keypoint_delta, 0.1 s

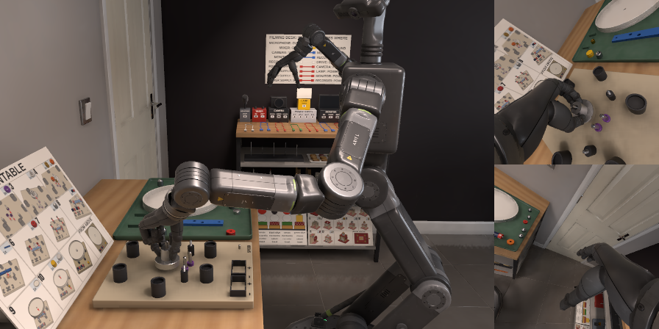R 150 170 1711, 0 100 0, -97 0 24, 96, tips 15 -12 123, 21 106 124, 4 106 125, -13 107 122, -28 104 102. L -178 462 862, -1 100 4, 78 3 -63, 20, tips 15 -28 124, 24 -64 125, 6 -64 125, -10 -43 56, -22 -42 51. Base. Camera 524, 0 28 96, 100 -1 0

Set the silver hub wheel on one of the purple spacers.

R500500500 L500502500505500498498500503t500501500i500499500m500499500r500500500l500500500
